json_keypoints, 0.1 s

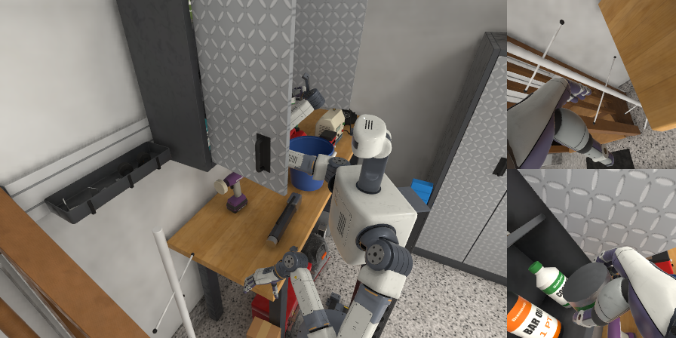R 207 -650 620, 72 -61 -32, -64 -77 4, 75, tips 14 1 124, 21 92 125, 4 90 125, -13 87 122, -28 89 109. L 427 77 92, 15 20 -97, -92 40 -6, 96, tips 15 12 123, 21 -106 124, 4 -106 125, -13 -107 122, -28 -104 102. Base. Camera 483 713 1117, -5 -82 -57, -100 8 -3
{"right": {"points": [120.7, -575.9, 658.5, 237.4, -613.0, 617.7, 177.1, -686.1, 621.9], "thumb": [14.4, 0.8, 124.5], "index": [20.8, 91.5, 125.2], "middle": [3.7, 89.9, 124.9], "ring": [-12.9, 87.4, 121.8], "little": [-28.0, 89.0, 109.3]}, "left": {"points": [409.1, 53.0, 208.0, 374.3, 99.6, 88.0, 480.5, 53.5, 95.4], "thumb": [15.0, 12.0, 123.1], "index": [21.1, -105.7, 124.2], "middle": [4.0, -106.2, 125.3], "ring": [-12.6, -106.9, 121.5], "little": [-28.2, -104.4, 102.2]}, "base": [0.0, 0.0, 0.000]}

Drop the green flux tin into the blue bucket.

{"right": {"points": [101.7, -592.0, 611.4, 210.9, -634.9, 564.0, 157.2, -694.6, 562.3], "thumb": [16.3, 34.9, 121.5], "index": [20.9, 71.9, 124.5], "middle": [4.0, 83.5, 124.4], "ring": [-12.6, 81.4, 121.7], "little": [-27.1, 88.4, 109.4]}, "left": {"points": [409.3, 53.8, 208.0, 374.4, 100.3, 88.1, 480.6, 54.3, 95.4]}, "base": [-0.1, 0.0, 0.000]}
